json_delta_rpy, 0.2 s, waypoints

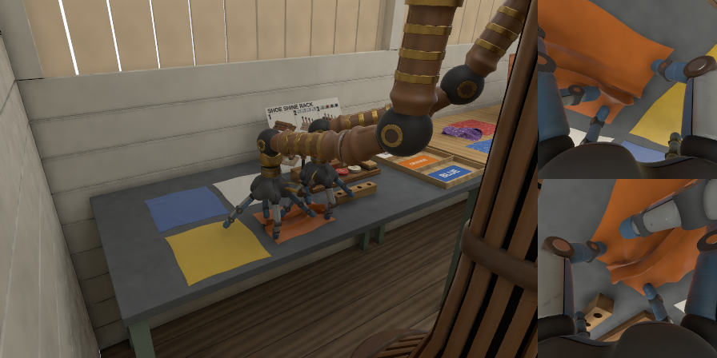R 484 145 18, 0 -1 -100, 100 -9 0, 95, tips 0 -57 178, 143 0 160, 0 57 178, -146 0 158. L 482 340 18, 0 1 -100, -95 31 0, 106, tips 0 63 179, 144 0 159, 0 -63 178, -146 0 158. Base. Camera -364 844 640, 78 -46 -42, -51 -86 -1

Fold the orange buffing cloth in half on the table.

{"right": {"position": {"x": 0.1, "y": 0.3, "z": -2.5}, "rotation": {"roll": 0.2, "pitch": -0.2, "yaw": 0.1}, "grip": 0.51, "thumb": {"thumb_x": 0.0, "thumb_y": -1.4, "thumb_z": 0.7}, "index": {"index_x": 2.7, "index_y": 0.0, "index_z": -2.4}, "middle": {"middle_x": 0.1, "middle_y": 2.0, "middle_z": 1.0}, "ring": {"ring_x": 0.3, "ring_y": 1.6, "ring_z": 0.2}}, "left": {"position": {"x": -1.0, "y": 0.3, "z": -3.4}, "rotation": {"roll": 0.0, "pitch": 0.3, "yaw": 0.6}, "grip": 0.55, "thumb": {"thumb_x": 0.0, "thumb_y": -0.5, "thumb_z": 0.5}, "index": {"index_x": 1.2, "index_y": 0.0, "index_z": -0.7}, "middle": {"middle_x": -0.9, "middle_y": -0.5, "middle_z": 0.9}, "ring": {"ring_x": -0.3, "ring_y": 0.0, "ring_z": -0.3}}, "base": {"forward": 0.5, "left": 0.3, "turn_left": 0.0}}
